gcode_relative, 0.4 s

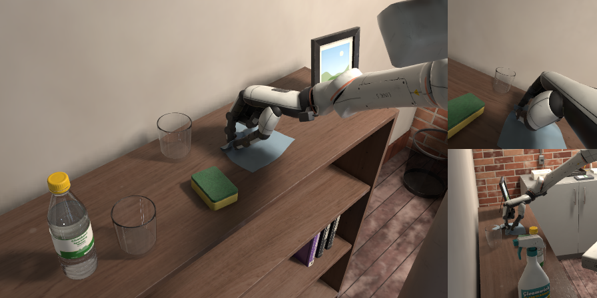R 511 352 989, -3 47 -88, 63 70 34, 0, tips 22 57 174, 24 77 175, 9 64 89, -14 61 79, -31 60 72. Camera -340 378 1631, 79 0 -62, 3 -100 3

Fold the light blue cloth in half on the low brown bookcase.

G91 G1 X-7.4 Y-7.6 Z-2.2 A-0.4 B-0.3 C0.0 S0.0
